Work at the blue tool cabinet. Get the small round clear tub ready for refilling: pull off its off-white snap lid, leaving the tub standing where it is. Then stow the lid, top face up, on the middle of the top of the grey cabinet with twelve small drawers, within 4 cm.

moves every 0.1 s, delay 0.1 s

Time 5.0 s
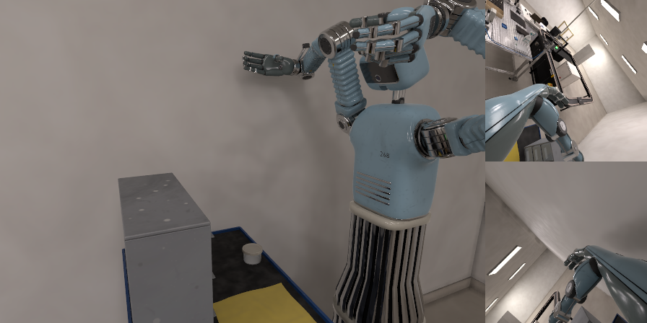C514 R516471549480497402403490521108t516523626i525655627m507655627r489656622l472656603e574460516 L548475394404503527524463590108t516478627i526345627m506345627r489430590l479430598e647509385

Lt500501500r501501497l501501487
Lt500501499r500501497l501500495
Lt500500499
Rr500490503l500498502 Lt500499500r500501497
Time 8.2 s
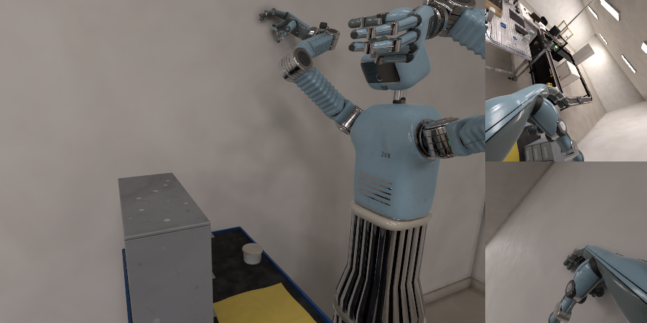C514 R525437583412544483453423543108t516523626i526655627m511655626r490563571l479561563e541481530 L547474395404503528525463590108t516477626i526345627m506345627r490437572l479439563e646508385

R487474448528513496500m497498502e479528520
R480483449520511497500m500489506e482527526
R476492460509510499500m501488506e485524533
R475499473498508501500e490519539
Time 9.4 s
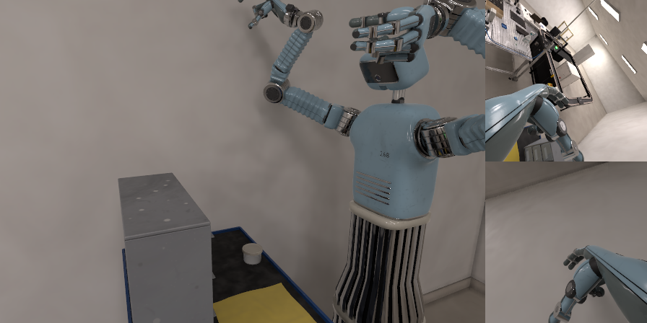C514 R498431548411543517471420553108t516523626i526655627m507655627r490563571l479561563e531500566 L548474394404503527524463590108t516477626i526345627m506345627r490437572l479439563e647508385

R462537437492484496500e500496495
R465546429492482492500e499494488
R470554426492482488500e498494484
R477559430492484486500e498494481
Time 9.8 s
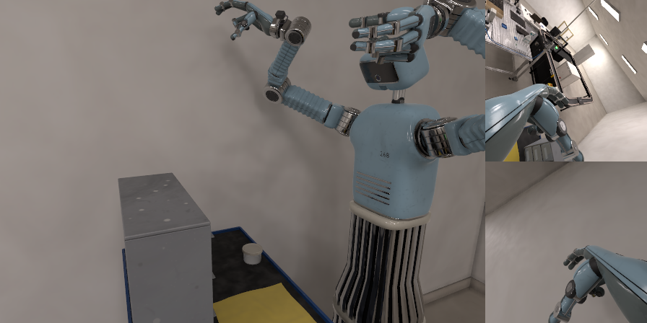C514 R481448521412547493457429555108t516523626i526655627m507655627r490563571l479561563e531499564 L548475394404503527524463590108t516477626i526345627m506345627r490437572l479439563e647508385

R484562439492488485500e499493482
R490562450492491484500e500493483
R494559461491495484500e501493484
R496556470492498486500e501494485
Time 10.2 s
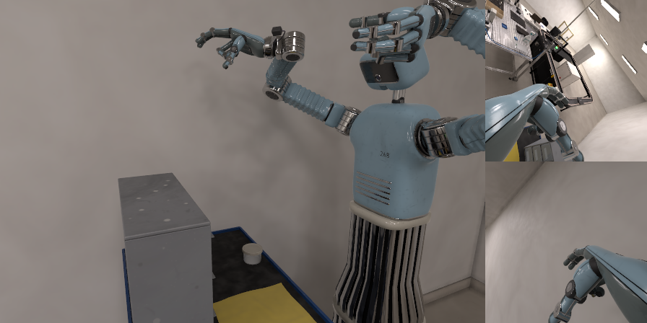C514 R473476494427562472434447554108t516523626i526655627m507655627r490563571l479561563e530497556 L548475393404503527524463590108t516477626i526345627m506345627r490437572l479439563e647508385

R498551478493500487500e501494487
R500546485494502488500e501495488
R501539491494504490500e502495490
R501533495495505492500e502495491
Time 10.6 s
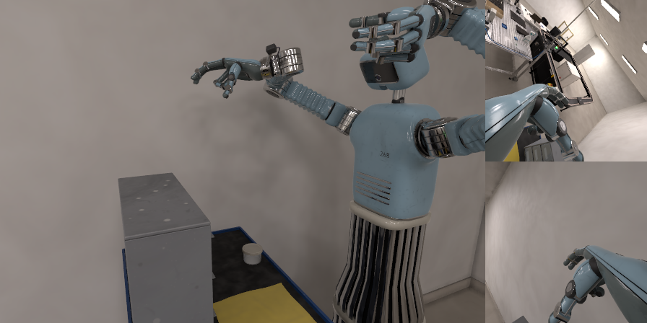C514 R473500483440571464426467559108t516523626i526655627m507655627r490563571l479561563e530494550 L548475394404503527524463590108t516477626i526345627m506345627r490437572l479439563e647508385

R501527498497504493500e501497493
R502522500498504494500e501497495
R501516501498503496500e501498496
R501509501498502498500e501498497
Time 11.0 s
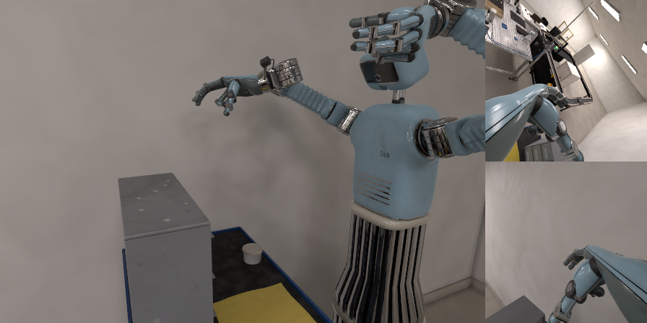C514 R473513482445575464428479566108t516523626i526655627m507655627r490563571l479561563e531493547 L548475394404503527524463590108t516477626i526345627m506345627r490437572l479439563e647508385

R501504500
R501501500
hold
hold
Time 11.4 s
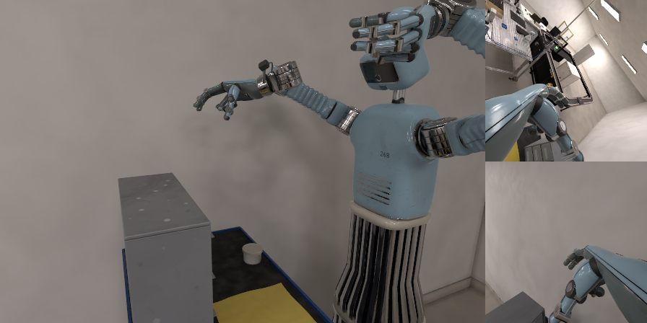C514 R474515482445576464429481568108t516523626i526655627m507655627r490563571l479561563e531493546 L548475394404503527524463590108t516477626i526345627m506345627r490437572l479439563e647508385

R500504500t500504500i500495500m500495500 L491510500497503500500t500496500i500505500m500505500
R500510500t500508502i500488500m500488500 L482521499495507499500t500492502i500512500m500511500
R500514499501500499500t500509501 L475530499493511498500t500491501i500510500
R501516498501499499500t500505502i500495500m500495500 L471536500491513498500t500495501
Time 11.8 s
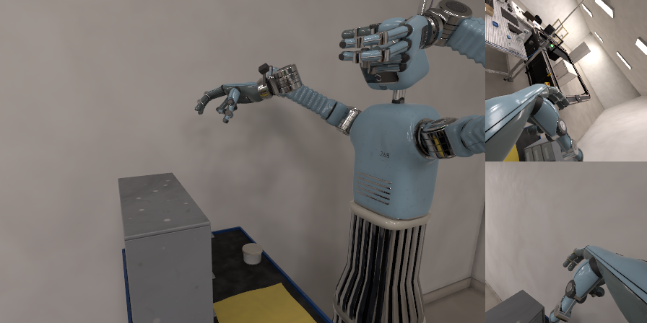C514 R473518482446576464429481568102t516528627i526646627m507647627r490563571l479561563e530494546 L543481394406505534530468590101t516472628i526354627m506353627r490437572l479439563e649510385

R502519498500498499500t500503500m500499500 L470541502490514499500t500496499
R501521499500498499500t500503500 L470542504490514499500t500498501i500501500l501500499
R501523500501497498500t500503500i500498500m500498500r500500499l501500498 L472543506490514498500t500497501i500503500m500503500r500500497l501500497
R501524499502496497500t500500501i499500500m500499500r500500501l501500500e497507504 L473545508490514498500t500501500i499500500m500501500r500500499l501500500
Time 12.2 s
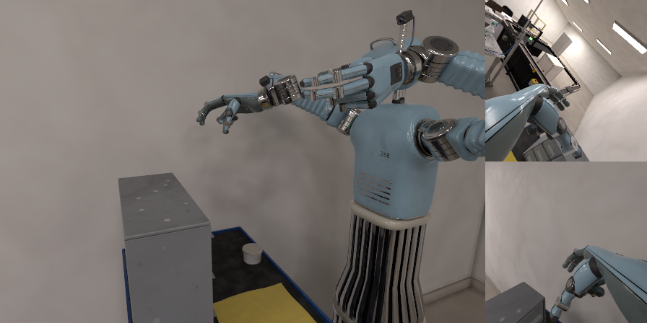C514 R474527481448577463427482565095t516533628i526644627m507644627r490563571l479561563e529497546 L530499395415514551548480585094t516467629i526357627m506356627r491437572l479439562e652516384

R502524499501495497500t500501498r500500501l501500500e498506505 L475545510490514498500t500499499i500499500
R502524500501495497500i500501500m500501500 L476546511490514498500t500498498
R502524500502495497500 L478546514490514498500t500498499
R502525500502495497500 L479546516490514498500t500499499
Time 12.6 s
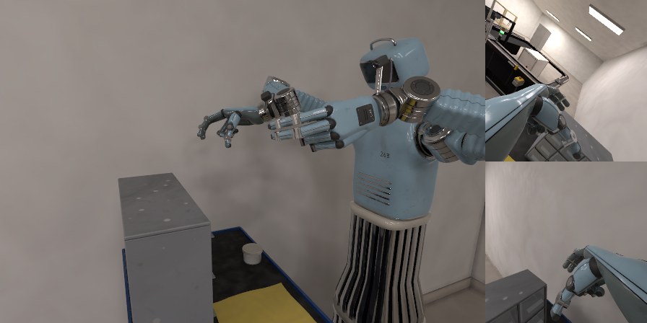C514 R475538480454580461421483560094t516533627i525644627m507643627r491563572l479561563e527501549 L519519400429526565565490575093t516466627i526357627m506357627r491437572l479439562e647525382

R502524500501494497500 L481546517490514498500
R502524501502494497500 L483546519490514499500
R503524501502495497500e498507506 L486546521491514499500
R503524501501495497500e499505505 L487546522491513498500
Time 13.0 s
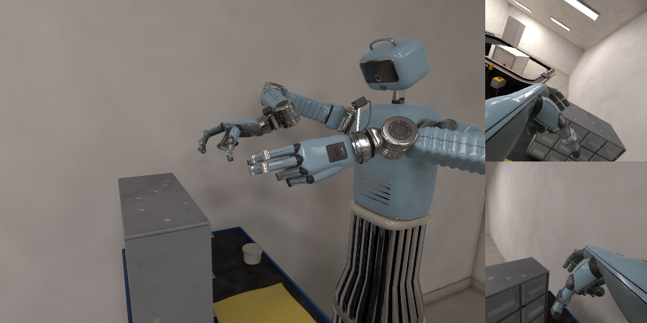C514 R476549480461583460416485552092t516535627i526644627m507644627r491563572l479561563e526506552 L512540409445537574580498560092t516466627i526357627m506357627r491437572l479439562e641535381

R503524500501495497500e498508506 L489545523490513498500
R504525501502495497500 L490545524490513498500
R504524501502496497500 L491544526491512498500
R504524501501496497500 L493544527492512499500
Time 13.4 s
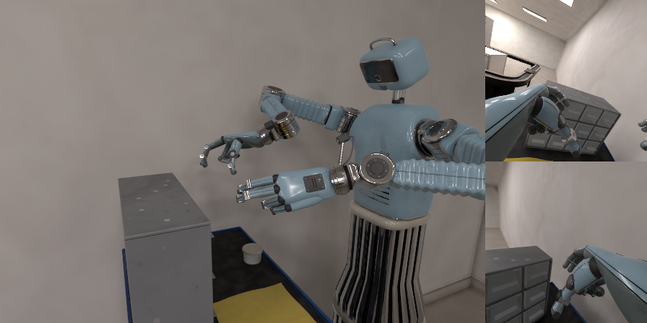C514 R478560480467585460412487545092t516535627i526644627m507644627r491563572l479561563e525510554 L508561419461550578590503543092t516466627i526357627m506357627r491437572l479439562e634541381

R505524501501496498500 L496544527494509499500
R505525502 L498544528496505499500
R505524502500499499500e498509498 L499544529
R505524502500499499500 L500544530499501500500
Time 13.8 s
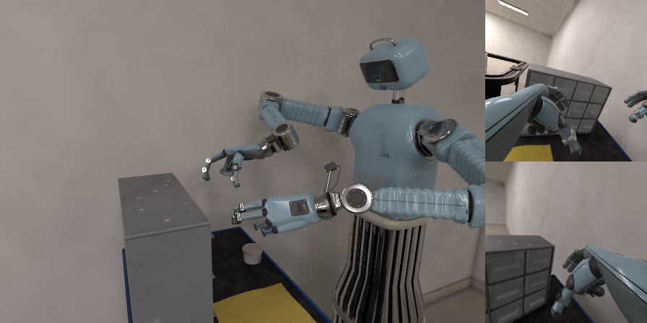C514 R480571481471587460410489542092t516535627i526644627m507644627r491563572l479561563e523515555 L506580431471556577595505532092t516466627i526357627m506357627r491437572l479439562e627551383

R506523502 L502543531499501500500
R506523502 L503542531499501500500
R505520502 L504542532499501500500
R504518502 L504542532499501500500e503544529
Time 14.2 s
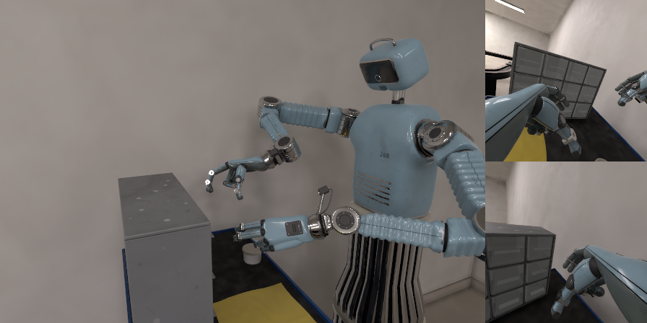C514 R482581482472587459409490541092t516535627i526644627m507644627r491563572l479561563e522520554 L507600445472557577595505530092t516466627i526357627m506357627r491437572l479439562e626572391

R504516502 L505539531e506545534
R504513502 L506536529499501499500e508541535
R504511502 L505529524e507533531
R503508501 L504522517e506523525
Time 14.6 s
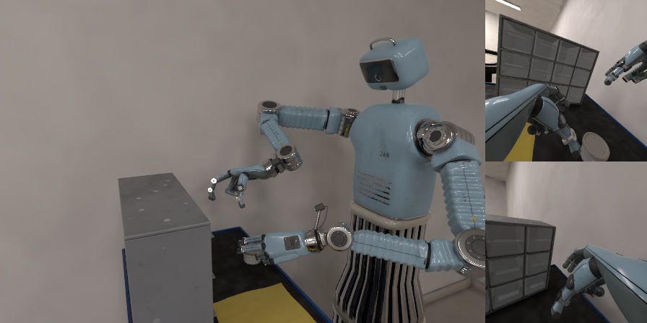C514 R484588482472587459409490541092t516535627i526644627m507644627r491563572l479561563e522525553 L509616458474559577596505528092t516466627i526357627m506357627r491437572l479439562e627591405

R502505500 L503512510e504512514
Le502504505
hold
hold
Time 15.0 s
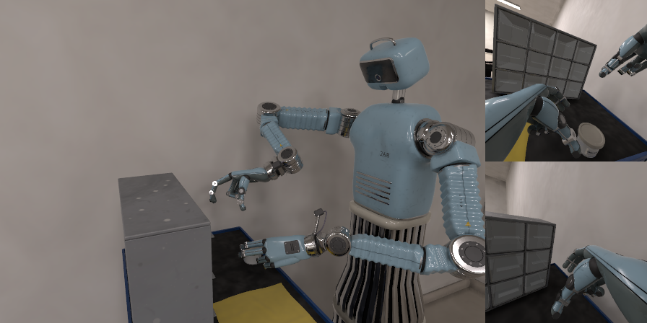C514 R484590482472587459409490541092t516535627i526644627m507644627r491563572l479561563e522526553 L510621461474559577596505529092t516466627i526357627m506357627r491437572l479439562e629597412

hold
R500500500e500517507 Le500500499
Re501537514
Re503545515
Re506547511
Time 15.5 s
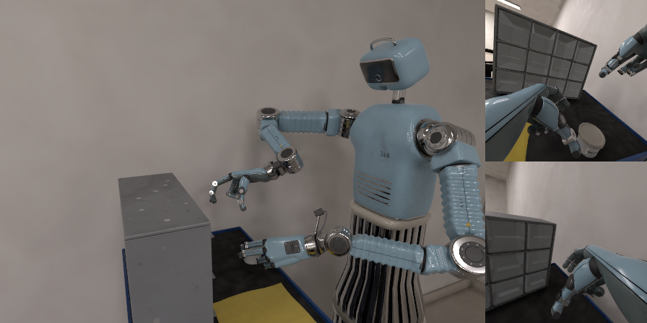C514 R485590482472587459409490541092t516535627i526644627m507644627r491563572l479561563e522533556 L510621461474559577596505529092t516466627i526357627m506357627r491437572l479439562e629597411

Re508546509
Re511547507
R500500500e514549503
Re516547500 L500500500
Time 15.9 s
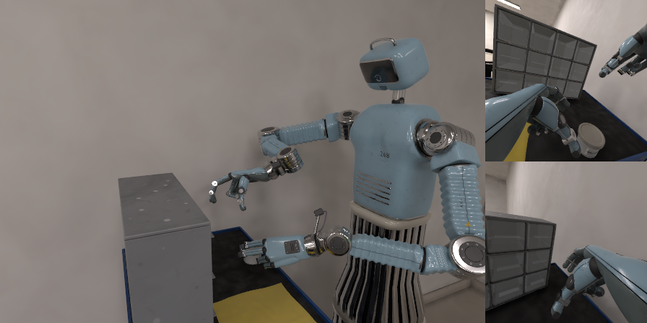C514 R484590482473587460409490541092t516535627i526644627m507644627r491563572l479561563e525553560 L510621461474559577596505528092t516466627i526357627m506357627r491437572l479439562e629597411

Re519547497
Re522547493
R500500500500500501500e525546489
Re528544485
